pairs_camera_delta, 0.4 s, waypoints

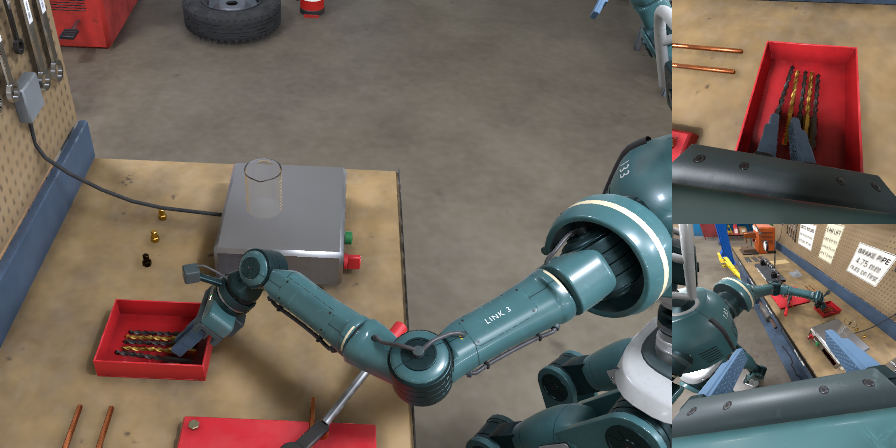R 406 -405 1276, -47 83 -29, -88 -47 7, 110. L -259 201 1213, -70 63 35, 3 -47 88, 16. Camera 980, 3 -76 -65

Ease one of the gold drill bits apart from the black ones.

R: position x=+0 y=+0 z=+0 | L: position x=+0 y=+1 z=+6 rotation rx=-4.0 ry=-0.3 rz=+0.0
